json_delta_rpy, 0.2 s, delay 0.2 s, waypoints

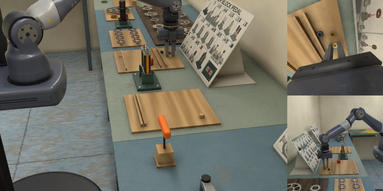R 627 245 870, 0 0 -100, 100 1 0, 16. Base. Camera 295 -1205 1456, 13 87 -47, 99 -15 -2

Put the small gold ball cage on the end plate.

{"arm": {"position": {"x": -1.2, "y": 0.7, "z": 13.4}, "grip": 0.12}, "base": {"forward": 0.1, "left": 0.0, "turn_left": 0.0}}
